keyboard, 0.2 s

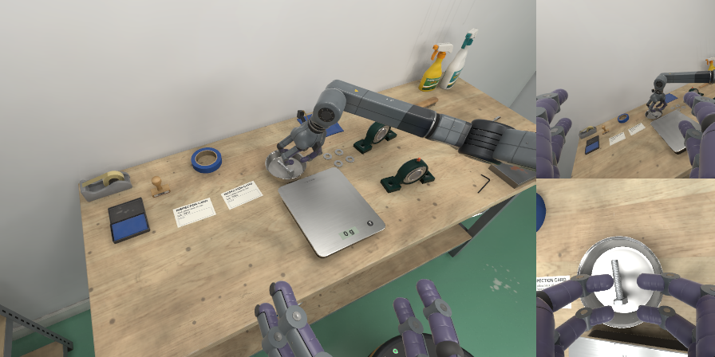R 92 776 763, -32 93 16, 88 23 43, 26, tips 22 -23 156, 22 23 156, -22 23 156, -22 -24 156. L 89 327 107, -19 7 98, 93 34 15, 151, tips 22 88 176, 22 -88 176, -22 -88 176, -22 88 176. Camera 845, 0 76 65, 100 0 0

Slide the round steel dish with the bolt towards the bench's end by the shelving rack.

R> d29 f5 w3 k11 e6 j5
